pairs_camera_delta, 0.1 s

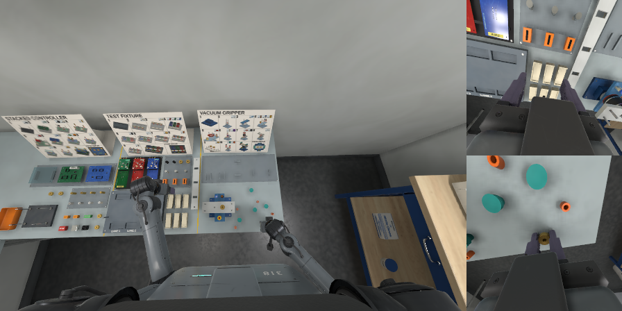R 187 392 886, 0 31 95, 100 -3 1, 23. L -353 187 808, 0 31 95, 100 -3 1, 71. Base. Camera 981, 0 -31 -95

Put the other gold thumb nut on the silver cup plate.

R: position x=-3 y=-7 z=-20 rotation rx=+0.0 ry=-0.7 rz=-2.0 grip=-11 | L: position x=+0 y=+0 z=+0 | base forward=+0 left=+0 turn_left=+0.0
